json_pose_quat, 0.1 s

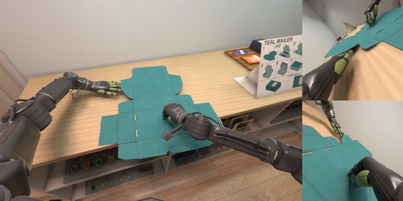R 487 22 865, 28 20 -94, 76 55 34, 0, tips 14 49 121, 22 52 126, 4 50 124, -12 51 122, -28 53 109. L 592 357 829, 14 -27 -95, -43 85 -31, 28, tips 56 -104 75, 26 -141 100, 4 -153 102, -18 -145 98, -40 -123 85. Base. Head 12 46. Camera 103 17 1379, 68 14 -72, 20 -98 0
{"right": {"position": [0.487, 0.022, 0.865], "rotation": [0.082, 0.448, 0.877, 0.154], "gripper": 0.000, "thumb": [0.014, 0.049, 0.121], "index": [0.022, 0.052, 0.126], "middle": [0.004, 0.050, 0.124], "ring": [-0.012, 0.051, 0.122], "little": [-0.028, 0.053, 0.109]}, "left": {"position": [0.592, 0.357, 0.829], "rotation": [0.035, -0.229, 0.961, -0.151], "gripper": 0.028, "thumb": [0.056, -0.104, 0.075], "index": [0.026, -0.141, 0.100], "middle": [0.004, -0.153, 0.102], "ring": [-0.018, -0.145, 0.098], "little": [-0.040, -0.123, 0.085]}, "base": [0.000, 0.000, 0.000], "head": [0.201, 0.801]}

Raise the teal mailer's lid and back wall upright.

{"right": {"position": [0.485, 0.022, 0.861], "rotation": [0.079, 0.448, 0.877, 0.152], "thumb": [0.019, 0.072, 0.108], "index": [0.019, 0.034, 0.117], "middle": [0.005, 0.043, 0.120], "little": [-0.027, 0.054, 0.109]}, "left": {"position": [0.591, 0.351, 0.838], "rotation": [0.038, -0.226, 0.959, -0.164], "gripper": 0.029, "index": [0.027, -0.144, 0.096], "middle": [0.005, -0.155, 0.101], "ring": [-0.018, -0.146, 0.097]}, "head": [0.200, 0.800]}
